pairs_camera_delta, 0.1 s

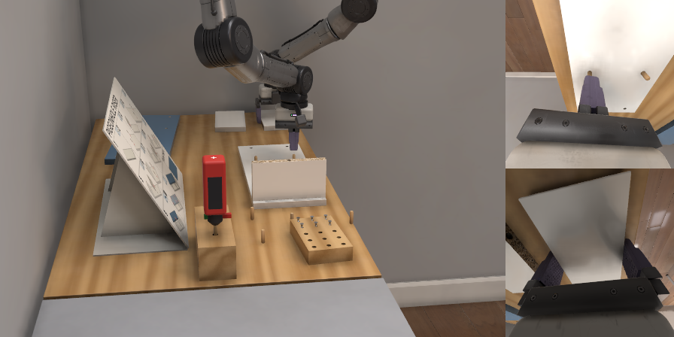R 70 -158 2328, 1 93 36, 99 -5 10, 93. L 107 -63 1942, 1 93 36, -100 -1 7, 0. Base. Camera 1477, -1 -93 -36

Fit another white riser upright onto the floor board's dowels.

R: position x=+0 y=-2 z=-1 rotation rx=+0.0 ry=+0.0 rz=-0.1 grip=-10 | L: position x=-1 y=-3 z=+0 rotation rx=+0.2 ry=-0.5 rz=-0.7 grip=+1 | base forward=+0 left=+0 turn_left=+0.0
